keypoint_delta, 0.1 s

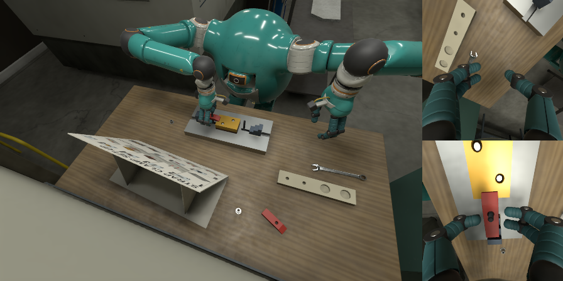R -59 596 494, -1 100 0, -34 0 -94, 36, tips 0 -27 129, 12 26 131, -12 25 131. L 293 498 351, 0 100 -1, -20 1 98, 42, tips 0 30 145, 12 -29 147, -12 -29 147. Base. Camera 660, -8 84 54, 100 9 0

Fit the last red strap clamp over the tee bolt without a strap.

R501481499498500496501500505t500499500i500500500m500501500 L498487500497500503503500495t500500500i500500500m500500500 B500500500
